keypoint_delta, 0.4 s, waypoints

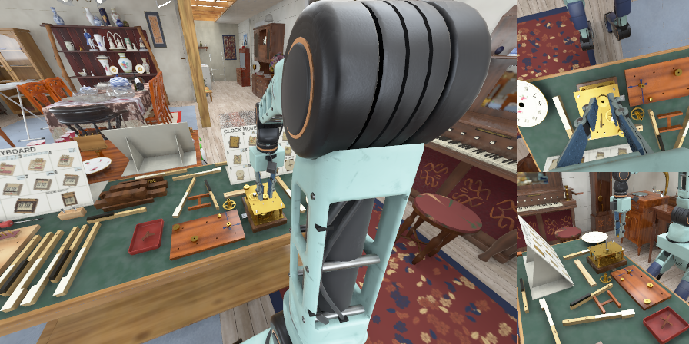R 25 422 461, -1 100 0, -93 -1 -37, 25. Base. Camera 603, 0 58 81, 100 0 0

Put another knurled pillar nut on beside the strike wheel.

R560516520492499496512499504 B500500500
